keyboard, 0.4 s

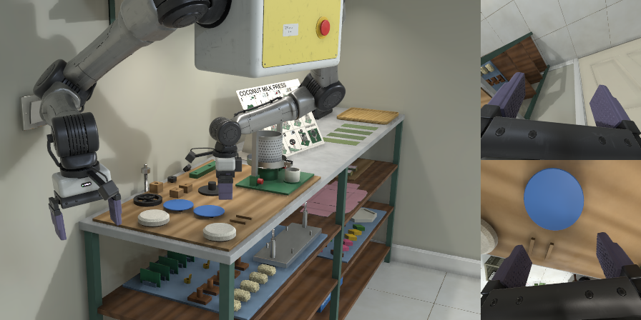R -36 583 1701, 1 100 0, -6 0 100, 94. L -276 439 1076, 7 100 6, -86 9 -50, 94. Base. Camera 668, 0 28 96, 100 -2 0

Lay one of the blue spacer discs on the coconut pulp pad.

R> a13 f17 s3
